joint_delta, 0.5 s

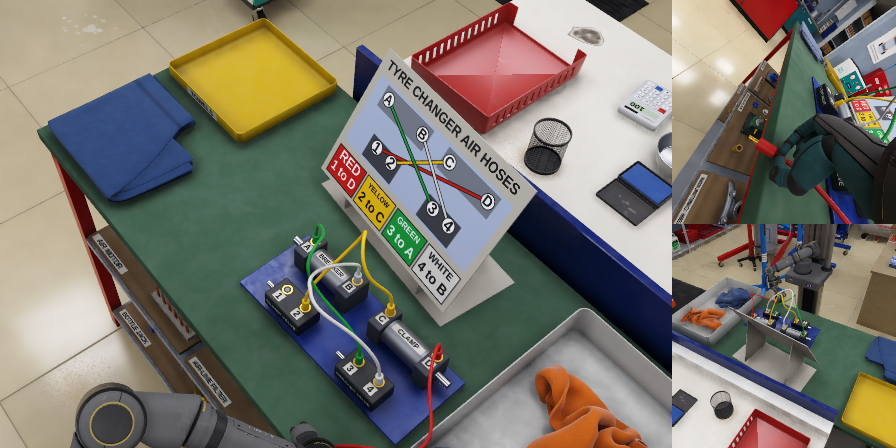R joints 135 -60 109 108 -81 -82 46, 494 30 5, 11 -4 -99, 36 93 0, 0, tips 14 30 91, 16 45 93, 5 37 56. Torso joints 529. Base. Camera 175 -355 1315, 41 45 -80, 77 -63 4

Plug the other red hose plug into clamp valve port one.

R447535459510495514496501t501507496i502493495m500501496 B500500500
